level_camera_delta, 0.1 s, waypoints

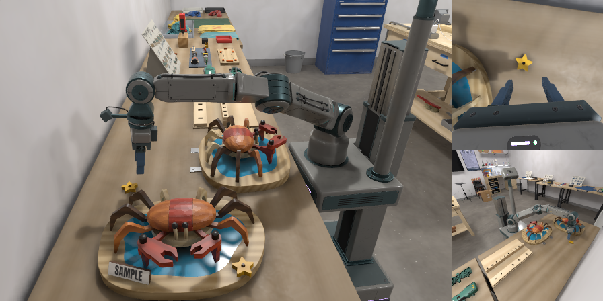R -244 514 812, -14 99 -4, -28 0 96, 60. Base. Camera 593, 0 50 86, 100 0 0

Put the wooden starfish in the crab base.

R477524488499498501500 B500500500
